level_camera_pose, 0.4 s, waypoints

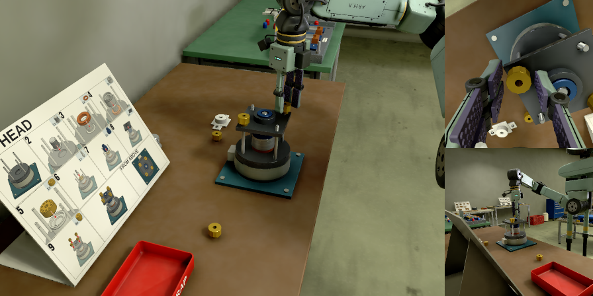R 148 459 901, 0 100 0, -69 0 -72, 36. Base. Camera 643, 0 55 84, 100 1 0
R537615475500600500431500428036 B500500500

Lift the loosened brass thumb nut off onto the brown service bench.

R537615475500600500400500510036
